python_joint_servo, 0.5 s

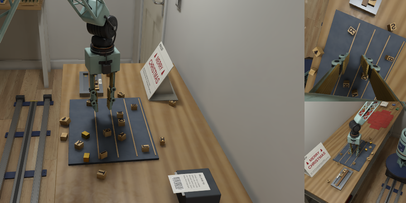R joints -4 37 101 1 41 -50, 810 58 68, 2 1 -100, 81 -59 1, 46. Torso joints 6. Base. Camera -185 -690 820, 77 40 -51, 50 -86 7
arm.servo_j([-0.070, 0.646, 1.764, 0.013, 0.711, -0.877])
arm.gripper.move(0.046)
torso.move(0.006)
base.move(0.000, 0.000, 0.000)

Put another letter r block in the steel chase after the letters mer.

arm.servo_j([0.040, 0.557, 1.959, 0.004, 0.629, -1.079])
